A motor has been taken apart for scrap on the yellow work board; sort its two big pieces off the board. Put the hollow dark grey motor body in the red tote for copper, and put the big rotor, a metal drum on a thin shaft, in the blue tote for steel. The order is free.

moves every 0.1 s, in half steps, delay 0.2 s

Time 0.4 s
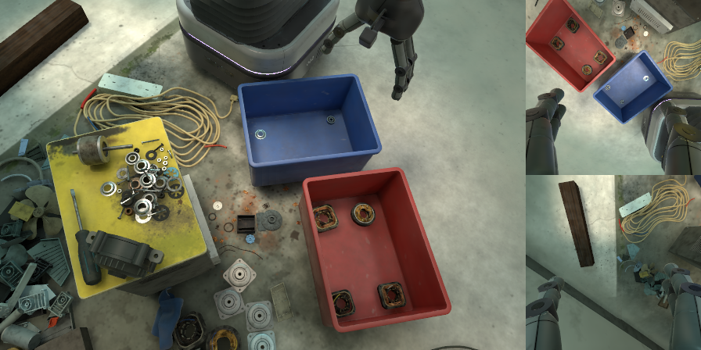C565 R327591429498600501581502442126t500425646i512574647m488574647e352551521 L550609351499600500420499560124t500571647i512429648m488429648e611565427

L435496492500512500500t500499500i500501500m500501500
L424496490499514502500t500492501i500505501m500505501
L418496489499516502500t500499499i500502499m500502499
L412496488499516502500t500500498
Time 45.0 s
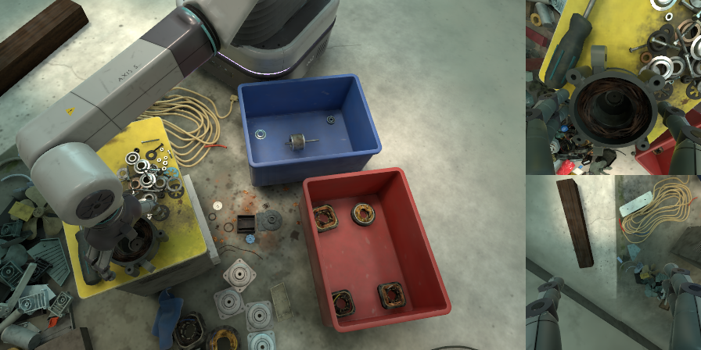C565 R327597429499600501582502442126t500425646i512574647m488574647e353568518 L450654287497600495557505582114t500566645i512435646m488435646e504575371

hold
Lt500493500i500506500m500506500
hold
Lm500506500
Li500506500m500506500
Li500506500m500506500
Lt500499500i500506500m500506500
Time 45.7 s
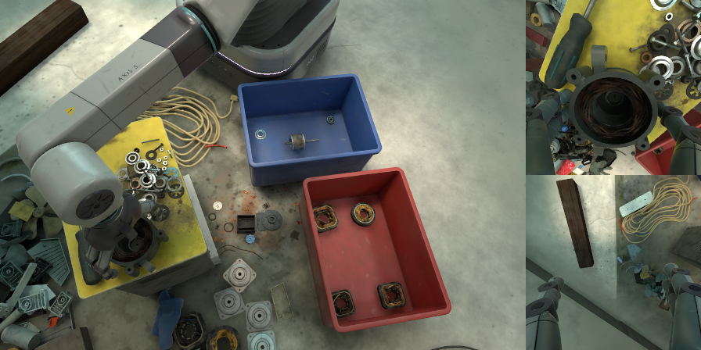C565 R327597429499600501582502442126t500425646i512574647m488574647e353568518 L450654287497600495557505582102t500560645i512441646m488441646e504575371

Lt500497500i500506500m500506500
Lt500496500i500506500m500506500
Lt500496500i500506500m500506500
Lt500496500i500501500m500506500
Lt500496500m500501500
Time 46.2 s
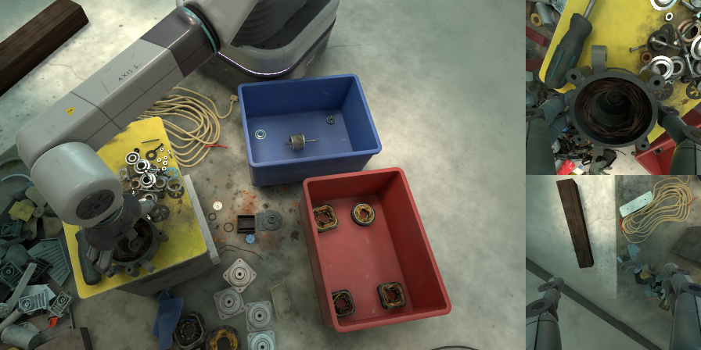C565 R327597429499600501582502442126t500425646i512574647m488574647e353568518 L450654287497600495557505582092t500557645i512448646m488449646e504575371

Lt500499500i500502500m500502500
Lt500489501i500511501m500510501
Lt500478500i500520500m500520500
Lt500469497i500526498m500526498
hold
Lt500468496i500526497m500526497
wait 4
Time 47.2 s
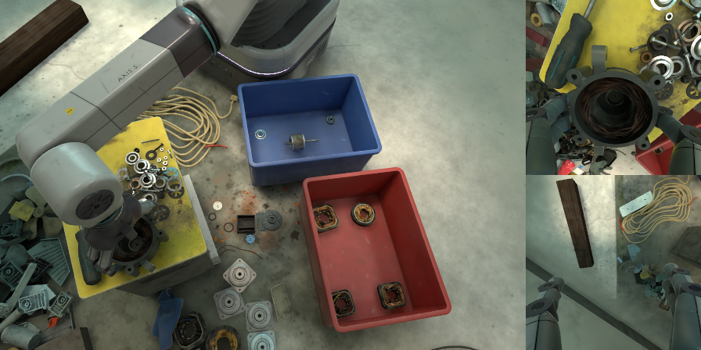C565 R327597429499600501582502442126t500425646i512574647m488574647e353568518 L450654287497600495557505582084t500552646i512451647m488452646e504575371

L503494506
L503492506
L503490506
L503488506
L503486506
L501484505
L502482504
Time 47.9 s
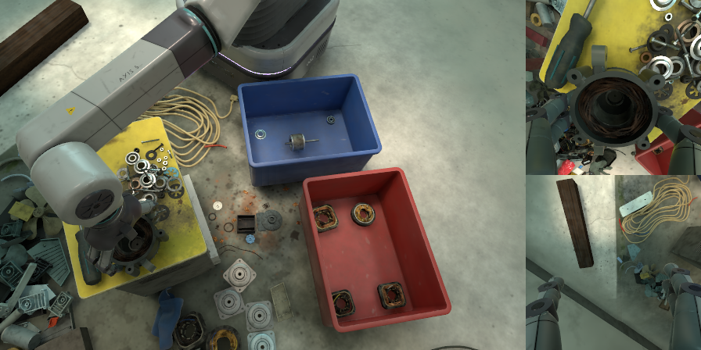C565 R327597429499600501582502442126t500425646i512574647m488574647e353568518 L450654287497600495557505582084t500552646i512451647m488452646e504576371

L502480504
L502478504
L502478504
hold
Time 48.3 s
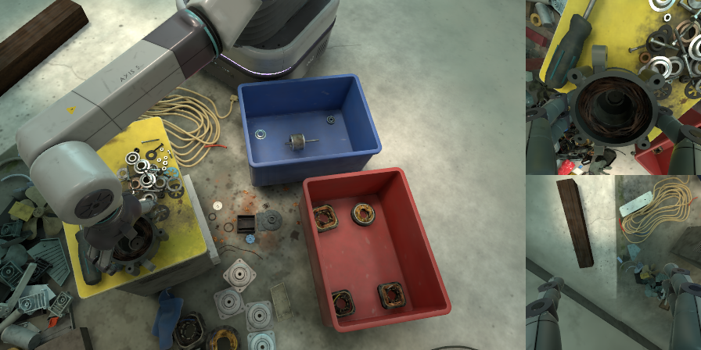C565 R327597429498600501582502442126t500425646i512574647m488574647e353568518 L450653287497600495557505582084t500552646i512451647m488452647e505577371

hold
L503478506
hold
hold
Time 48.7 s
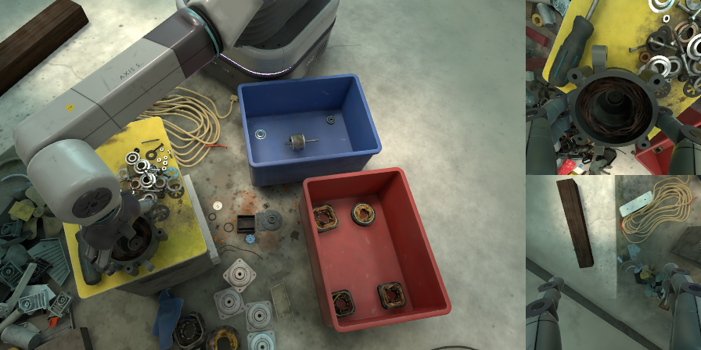C565 R327597429498600501582502442126t500425646i512574647m488574647e353568518 L450652287497600495557505582084t500552646i512451647m488452647e505576370

L501488505
L501482505
L502476504
L507470504
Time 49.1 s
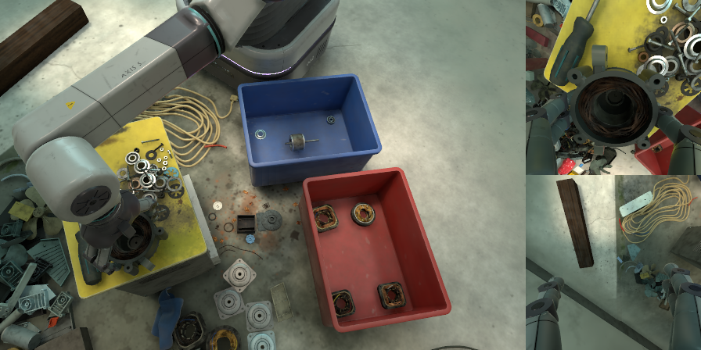C565 R327597429498600501582502442126t500425646i512574647m488574647e353568518 L450651287497600495557505582084t500552646i512451647m488452647e506577370

L511466504
L518464506
L525462508502498501500
L532462509
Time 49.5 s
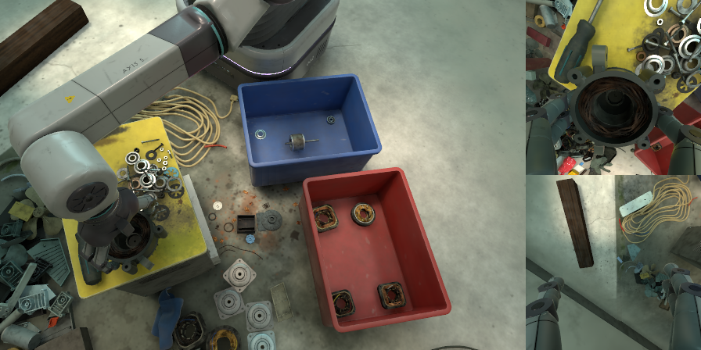C565 R327597429498600501582502442126t500425646i512574647m488574647e353568518 L451647287497600495557506582084t500552646i512451647m488452647e509578370

L539464509500498500500
L545470510500496500500
L552472510500494500500
L554472511500494500500
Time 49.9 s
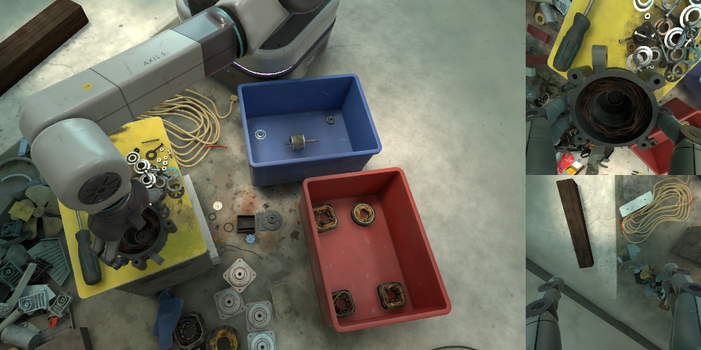C565 R327597429498600501582502442126t500425646i512574647m488574647e353568518 L457642288497600496556505582084t500552646i512451647m488452647e517582370

L556474512500494500500
L560478512500492500500
L565482513500490500500
L565484513500490500500e547510507
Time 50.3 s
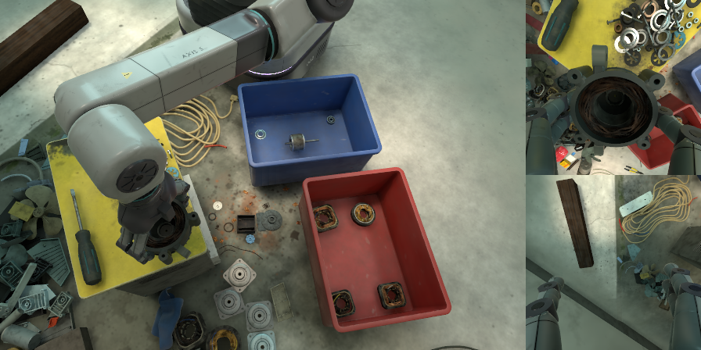C565 R327597429499600501582502442126t500425646i512574647m488574647e353568518 L468638290497600495553506585084t500552646i512451647m488452647e528586371

L566484514500490500500e549508508
L565484513502488501500e545506510
L566486514502486501500
L566488514500488500500
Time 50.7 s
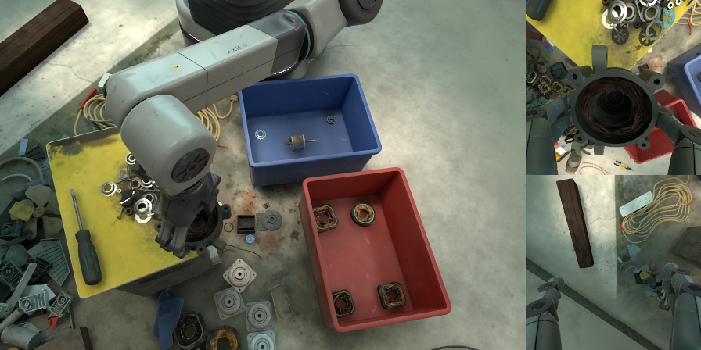C565 R327597429499600501582502442126t500425646i512574647m488574647e353568518 L482637292498600495546506588084t500552646i512451647m488452647e541590374

L564492514501488498500
L565492513501486498500
L565494513500484500500
L566494514500484500500
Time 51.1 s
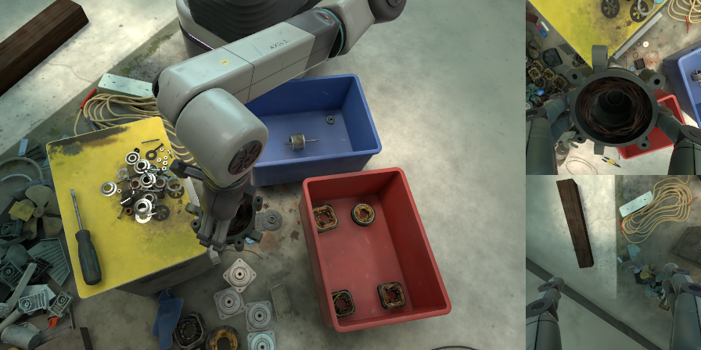C565 R327597429498600501582502442126t500425646i512574647m488574647e353568518 L496637295498600495538505592084t500552646i512451647m488452647e552592378

L565496515500484500500
L564498514500486500500
L566500514500484500500
L565500513500484500500
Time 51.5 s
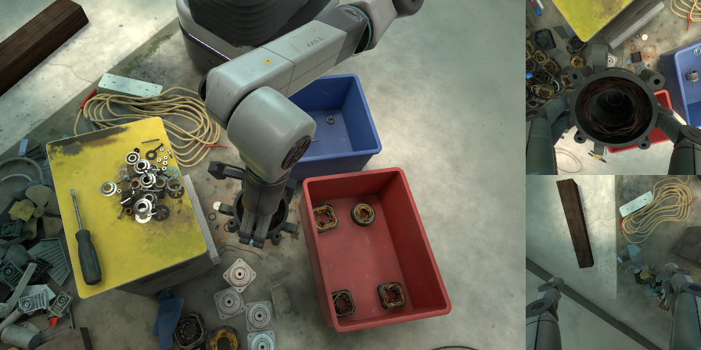C565 R327597429498600501582502442126t500425646i512574647m488574647e353568518 L510639297498600495527505596084t500552646i512451647m488452647e561593383

L564502514500484500500
L562502513500484500500
L561506515500484500500
L559506514498484499500
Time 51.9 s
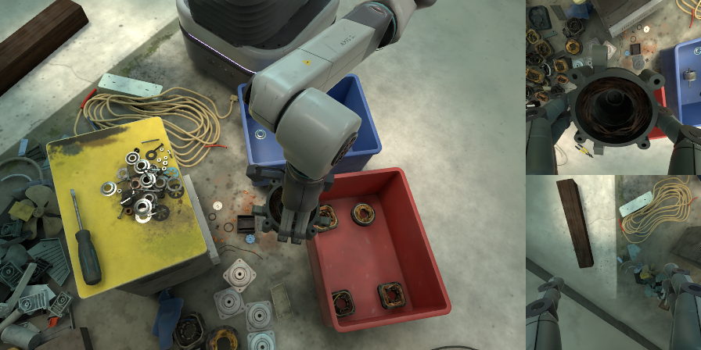C565 R327597429498600501582502442126t500425646i512574647m488574647e353568518 L524641299499600495515505599084t500552646i512451647m488452647e569594389

L561510515499484497500
L560510512501486498500
L560514512500486500500
L559514514500486500500
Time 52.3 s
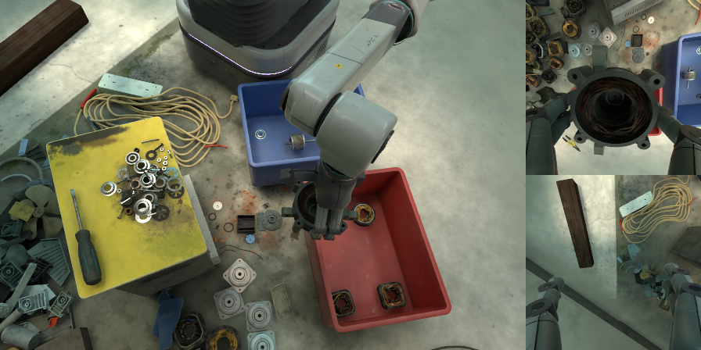C565 R327597429498600501582502442126t500425646i512574647m488574647e353568518 L537646302500600494503506600084t500552646i512451647m488452647e575595395

L556516515500486500500
L553518513498486499500
L555522514498486499500
L553526513498486499500
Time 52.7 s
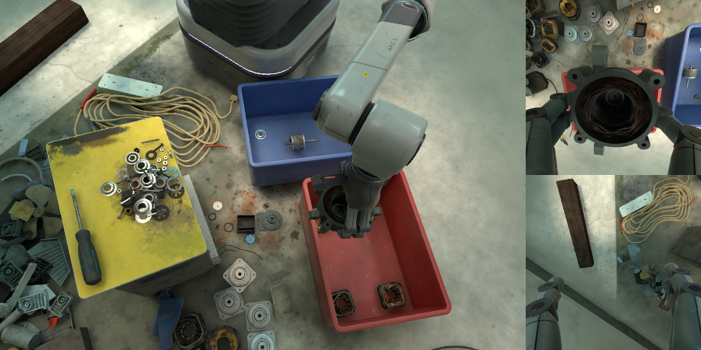C565 R327597429498600501582502442126t500425646i512574647m488574647e353568518 L549651304500600495493505600084t500552646i512451647m488452647e579596400

L551528512497488498500
L548532512497490498500
L543532514494490499500
L541534513492490498500
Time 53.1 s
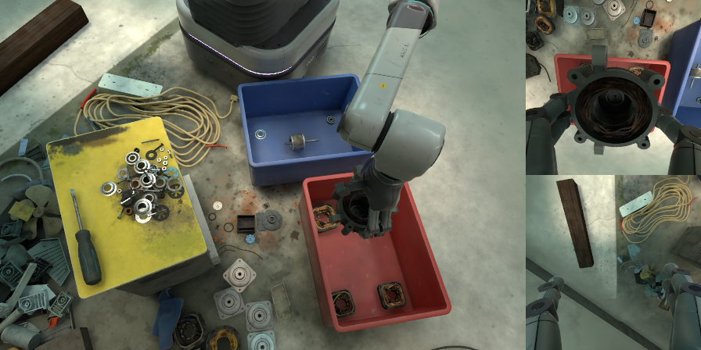C565 R327597429498600501582502442126t500425646i512574647m488574647e353568518 L561660306502600494483506598084t500552646i512451647m488452647e581597405

L539538513490492497500
L537540512490492497500
L532542512490494497500
L529544510489496496500
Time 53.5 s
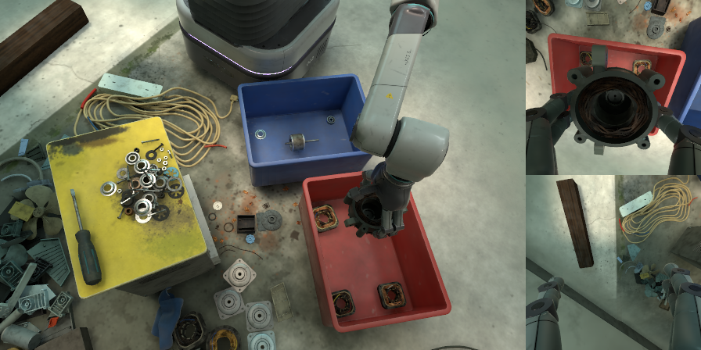C565 R327597429498600501582502442126t500425646i512574647m488574647e353568518 L570670308504599489476511596084t500552646i512451647m488452647e582598410

L523546509487496495500
L520548509486496496500
L517548510486498496500
L514550511487500495500
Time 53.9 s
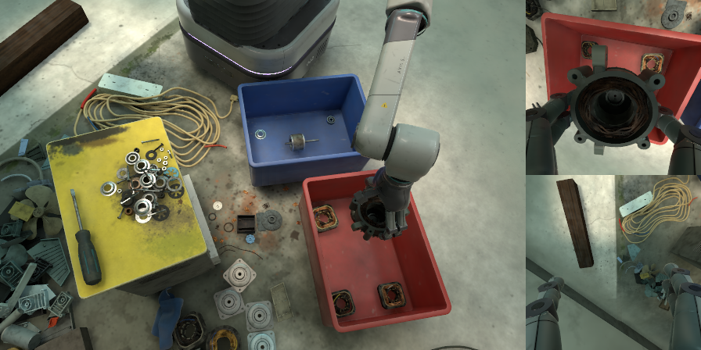C565 R327597429498600501582502442126t500425646i512574647m488574647e353568518 L577683310507598482473519594084t500553646i512451647m488452647e581601415

L510552511487500495500
L508548510487500495500
L505546508487500495500
L503542506487500495500
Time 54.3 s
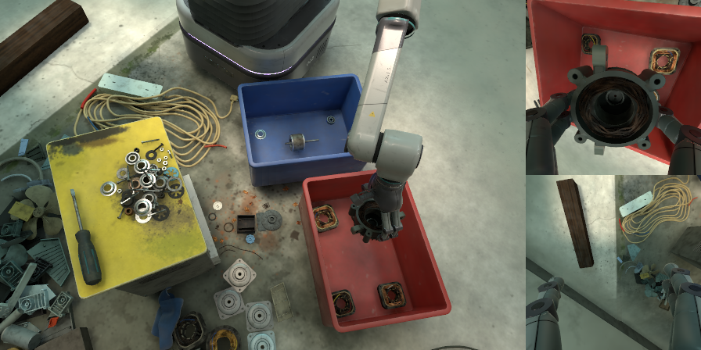C565 R327597429498600501582502442126t500425646i512574647m488574647e353568518 L580696312510596473473528592084t500553645i512452647m488452647e578604417

L501540505488500497500
L500538507489500496500
L499532506489500496500
L499528506489500496500
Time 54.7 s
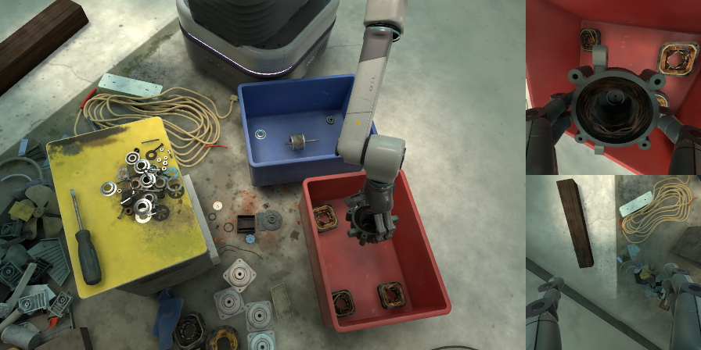C565 R327597429498600501582502442126t500425646i512574647m488574647e353568518 L581708313514593465474537589084t500553645i512452647m488453647e572607418

L499524506490502497500
L500518504492500498500
L500512504492500498500
L497508505
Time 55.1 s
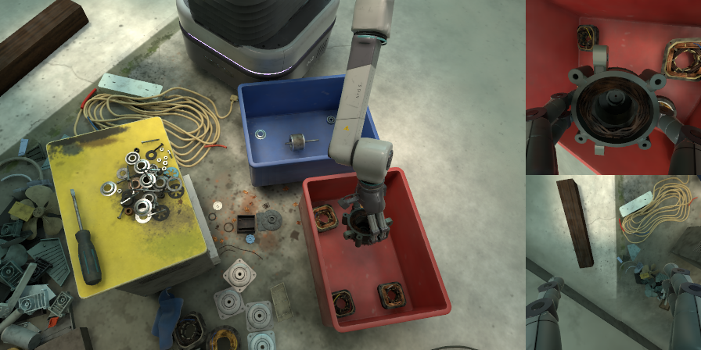C565 R327597429498600501582502442126t500425646i512574647m488574647e353568518 L581717313516590459475544586084t500554645i512452647m488453647e566610417

L498502503497500498500
L498498503497500498500
hold
hold
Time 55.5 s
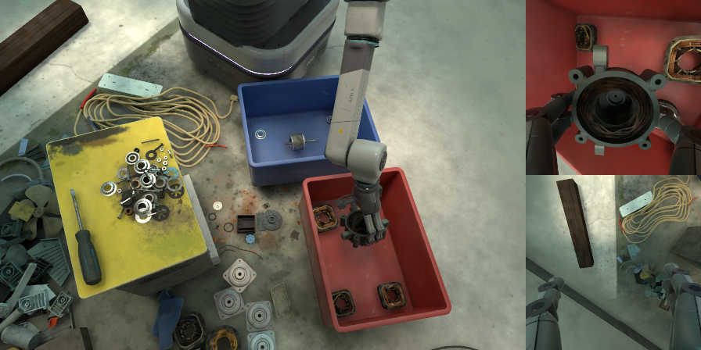C565 R327597429498600501582502442126t500425646i512574647m488574647e353568518 L581721314517588455476548585084t500554645i512452647m488453647e562611415

hold
hold
L499488502499500502500
hold
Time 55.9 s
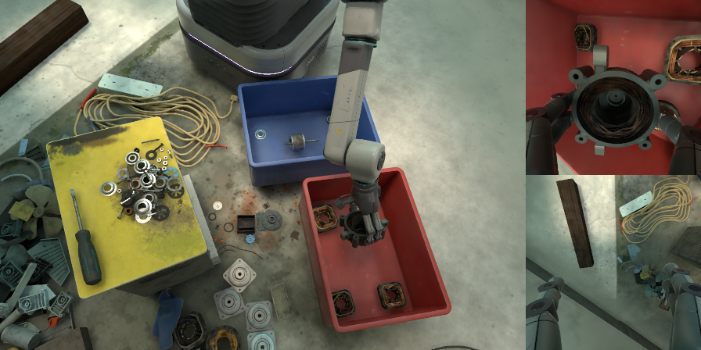C565 R327597429498600501582502442126t500425646i512574647m488574647e353568518 L581722314518587455476548584084t500554645i512453647m488453647e561611415

hold
L499492502
L499496502
L498498503498500499500
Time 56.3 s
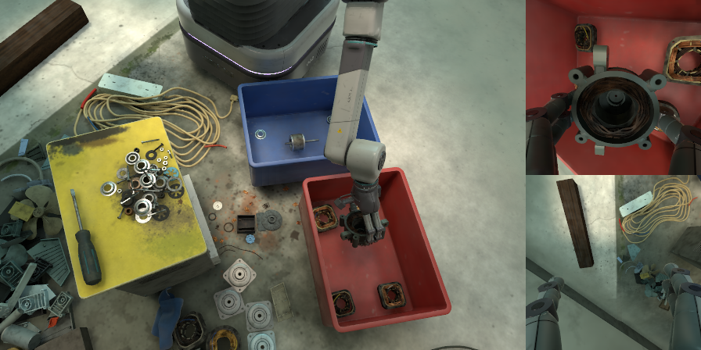C565 R327597429498600501582502442126t500425646i512574647m488574647e353568518 L581722314517587455476548584084t500554645i512453647m488453647e562611415

L500498504
L500500504
L499500502
L499500502
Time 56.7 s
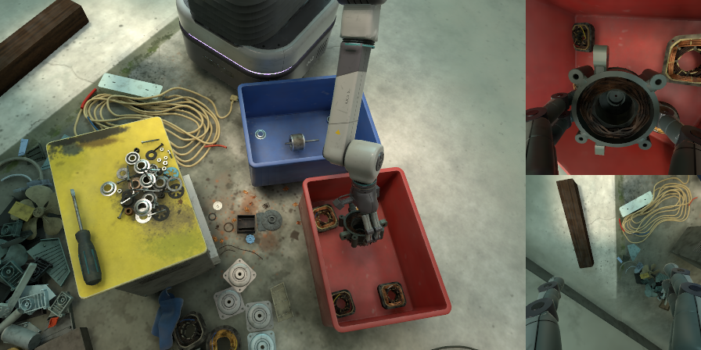C565 R327597429498600501582502442126t500425646i512574647m488574647e353568518 L581724315518587454476549584084t500554645i512453647m488453647e560611414

L501498503
L499498502
L498500503498500499500
L500500504
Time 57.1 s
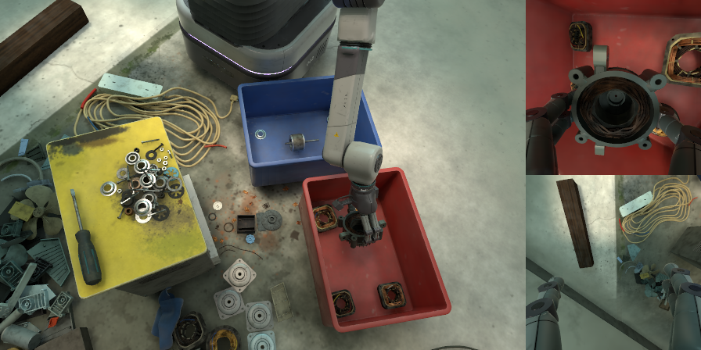C565 R327597429498600501582502442126t500425646i512574647m488574647e353568518 L581726315517587454476549584084t500554645i512453647m488453647e558611412

L500500504
L499500502
L501500503
L503498499497500498500
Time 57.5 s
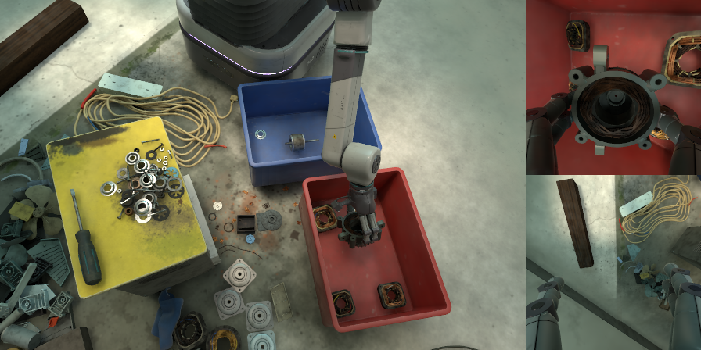C565 R327597429498600501582502442126t500425646i512574647m488574647e353568518 L581729315518587454476549584084t500554645i512453647m488453647e555611409

L499500502
L490496501499500502500e477482452
L495492501e498484468
L505488503t500466497i500523497m500523497e513496489
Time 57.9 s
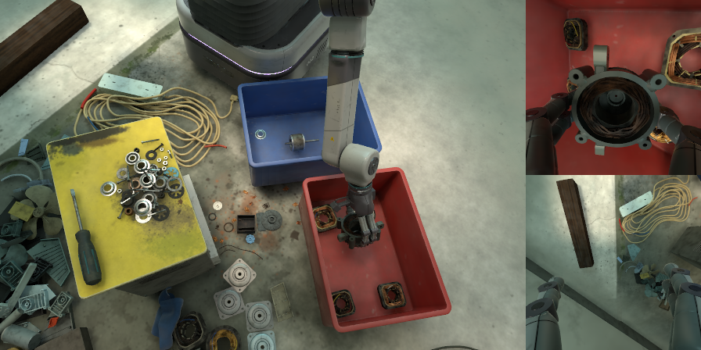C565 R327597429498600501582502442126t500425646i512574647m488574647e353568518 L581731315518586453477550583084t500554645i512453647m488453647e550610404

L507496511e508504498
Le500504496
Le497502494
Le497502494
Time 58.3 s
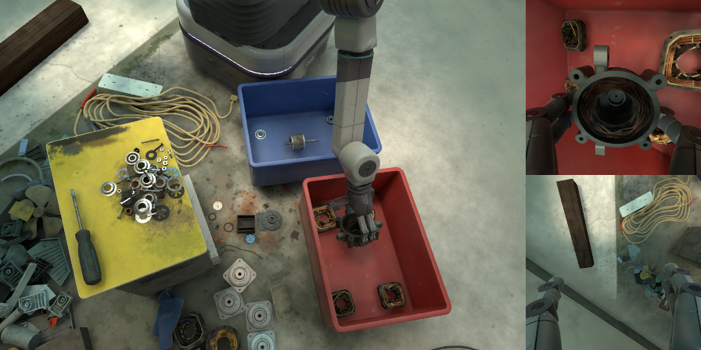C565 R327597429498600501582502442126t500425646i512574647m488574647e353567518 L581732315518586453476550583084t500554645i512453647m488454647e551607401

Le496504495
Le496504495
Le496504495
Le496504495
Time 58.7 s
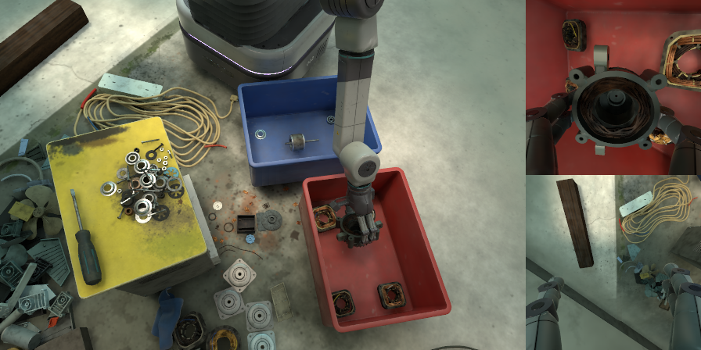C565 R327597429498600501582502442126t500425646i512574647m488574647e353567518 L581732315518586453476550583084t500554645i512453647m488454647e551607400

Le496504495
Le496504495
L500496500t500473499i500518498m500519498e496504495
Lt500489501i500507500m500507500e496504495
Lt500501500i500499500m500499500
Lm500498500
Lt500500499i500497500m500497500
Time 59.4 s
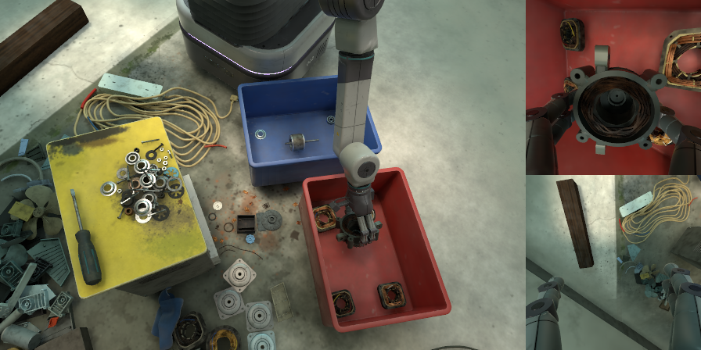C565 R327597429498600501582502442126t500425646i512574647m488574647e353568518 L581733315518586453476550583086t500557645i512453647m488454647e551608400

Lt500504500i500492500m500492500
Lt500508500i500488500m500487500
Lt500511501i500484500m500483500
L498494503t500509500
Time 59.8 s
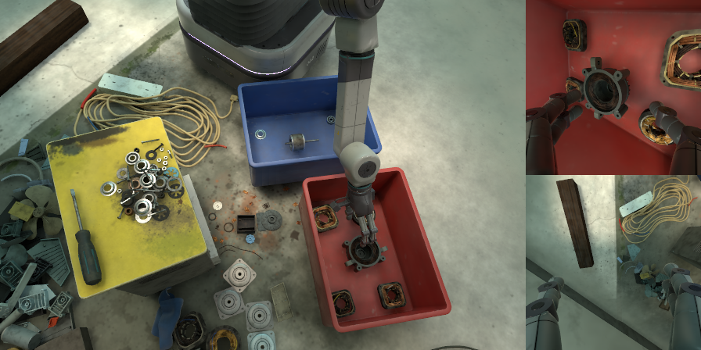C565 R327597429499600501582502442126t500425646i512574647m488574647e353568518 L581732315518586453476550583092t500558645i512449647m488449647e551608400

hold
hold
Lt500499500
Lt500499500
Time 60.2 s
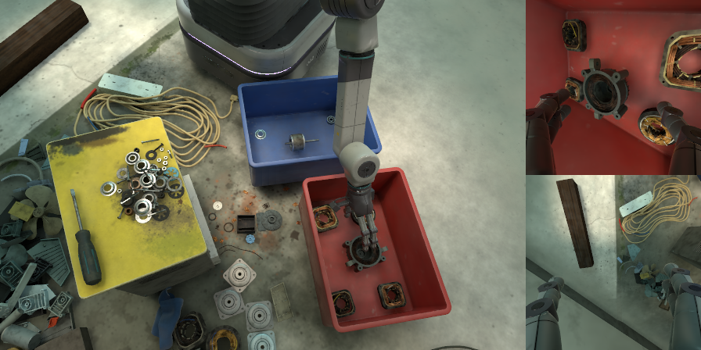C565 R327597429498600501582502442126t500425646i512574647m488574647e353568518 L581732315518586453476550583115t500567645i512435647m488435647e552608400

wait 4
L508478491498498499500t500501500i500498499m500499499
L504472498502500501500t500502500i500497499m500498499e575494538
L496460511505500503500m500498500
L483464536513502505500t500500501i500501500m500499500
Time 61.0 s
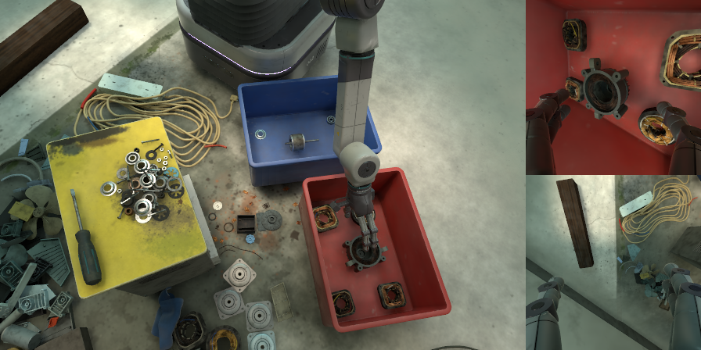C565 R327597429499600501582502442126t500425646i512574647m488574647e353568518 L582731315518586453476551583115t500567645i512435647m488434647e552607400

L485438521513500505500t500501500i500499500m500498500
L490424513511500504500i500500501m500501500
L491416511510500506500t500502500i500497500m500498500
L491412511512500507500t500501500i500500501m500500501e581428490
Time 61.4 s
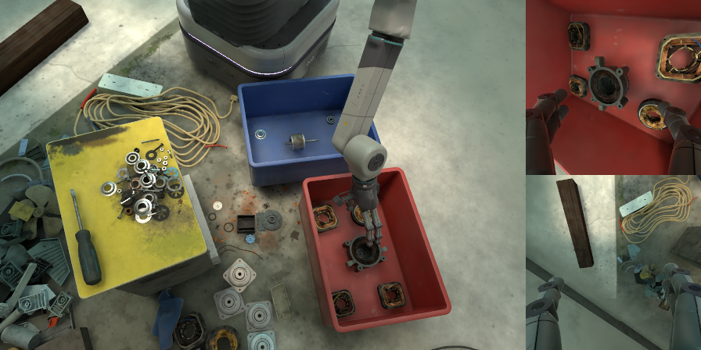C565 R327597429498600501582502442126t500425646i512574647m488574647e353568518 L581722317517589458475545586119t500568646i512433646m488432646e577602410

L491412511513500505500t500502500i500498500m500497500e571422482
L491412511511500504500t500501500i500499500m500499500e561422480
L490414513511500504500t500502500i500498500m500498500
L489412510513500505500t500501500i500499500m500499500
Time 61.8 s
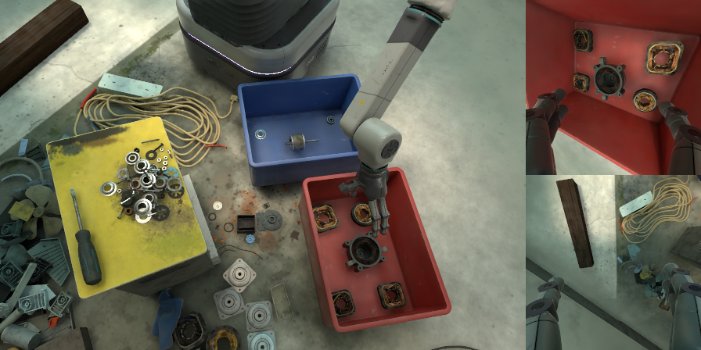C565 R327597429498600501582502442126t500425646i512574647m488574647e353568518 L579705321513593466474537589122t500570646i512431647m488431647e595587410

L487410511512500507500t500502500i500498500m500498500
L486412512510500506500t500501500i500499500m500499500
L485412514511498504500t500502500i500498500m500498500
L482416515513498505500t500501500i500499500m500499500
